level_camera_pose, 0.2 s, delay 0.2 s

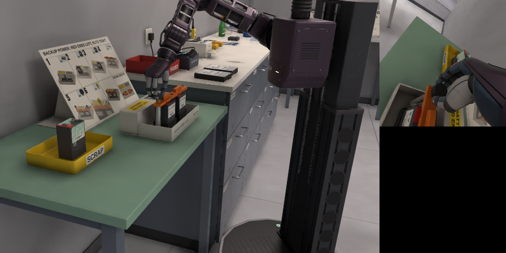R -88 337 1170, 0 100 0, -60 0 -80, 20, tips 12 23 104, 20 55 106, 4 56 105, -8 34 50, -17 33 45. Base. Camera 484, 1 35 94, 100 -4 0
R478584543500600500440500420020t500500500i500500500m500500500r500500500l500500500 B500500500

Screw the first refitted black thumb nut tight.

R478584543500600500403500477005t504526489i497484495m500486494r500501497l500501498
